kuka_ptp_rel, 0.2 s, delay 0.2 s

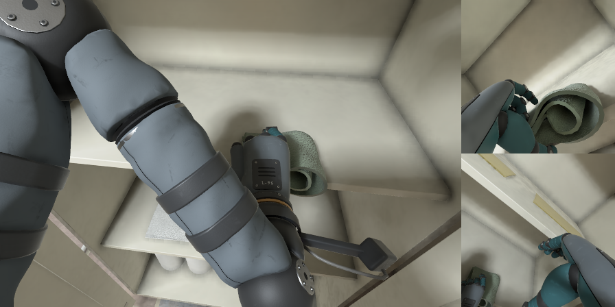R joints 169 16 -87 76 107 -109 62, 291 -36 1314, 32 -8 -94, 94 -6 33, 96, tips 15 -12 123, 21 106 124, 4 106 125, -13 107 122, -28 104 102. L joints 123 -1 -114 133 46 -112 139, 411 -12 972, 69 7 -72, -72 -8 -69, 50, tips 15 -2 124, 15 -90 125, 6 -43 74, -10 -41 65, -22 -40 59. Torso joints 618. Camera 134 10 1263, 70 9 -71, 13 -99 0

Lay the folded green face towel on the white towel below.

L: GRIP(30.5)
L: SET_thumb({thumb_x 0.2, thumb_y -2.9, thumb_z 5.0})
L: SET_index({index_x -0.6, index_y 1.2, index_z 6.0})
L: SET_ring({ring_x 0.0, ring_y 0.0, ring_z -1.1})
